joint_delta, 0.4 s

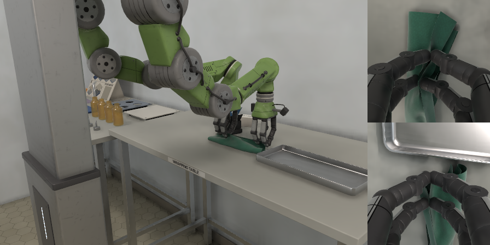R joints -9 20 21 64 131 133 -46, 574 -117 919, 0 0 -100, -99 -11 0, 0, tips 19 -3 148, 18 7 148, -18 7 148, -18 -7 148. L joints -16 15 46 35 136 128 -22, 547 54 919, -12 0 -99, 98 13 -12, 0, tips 18 8 146, 18 -5 145, -18 -17 147, -18 -3 141. Torso joints 803. Base. Camera -350 -847 1321, 59 76 -27, 78 -62 -4

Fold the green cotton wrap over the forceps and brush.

R497461542529459560478500t500519490i500472485m500473485r500526485 L492436558541479520477500t500484492i500520489m500526488r500488494 B500500500
